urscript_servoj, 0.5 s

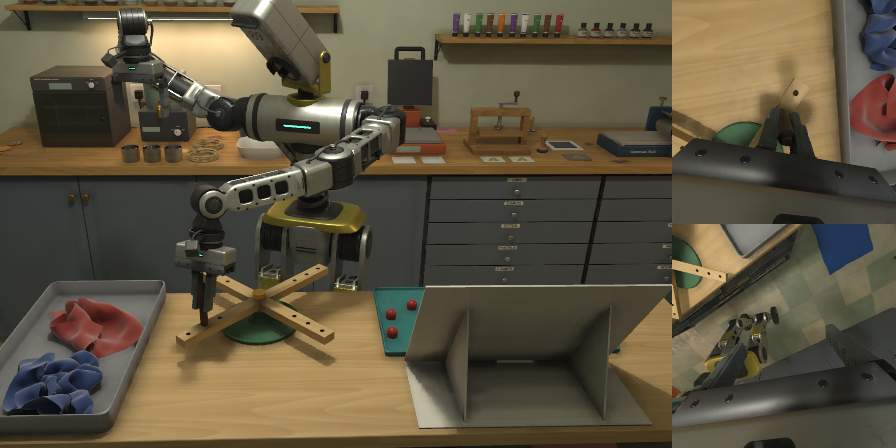R joints 15 112 26 115 -49 115 -143, 251 -353 408, 0 0 -100, 0 -100 0, 110. L joints 86 -9 -92 37 -101 75 -137, 605 -40 118, 25 -3 -97, -9 -100 0, 15. Torso joints 470. Base. Camera 1553 485 761, -88 -23 -40, -26 97 1
servoj([0.2601, 1.9602, 0.4620, 2.0063, -0.8539, 1.9987, -2.5020]) # right
rq_move(0) # right
servoj([1.4947, -0.1492, -1.5987, 0.6544, -1.7706, 1.3114, -2.3978]) # left
rq_move(220) # left
set_torso([0.470])
set_base([0.000, 0.000, 0.0000])

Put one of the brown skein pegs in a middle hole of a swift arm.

servoj([1.4892, -0.1499, -1.6019, 0.6536, -1.7730, 1.3058, -2.3969]) # left
rq_move(187) # left
set_base([0.000, 0.000, -0.0002])
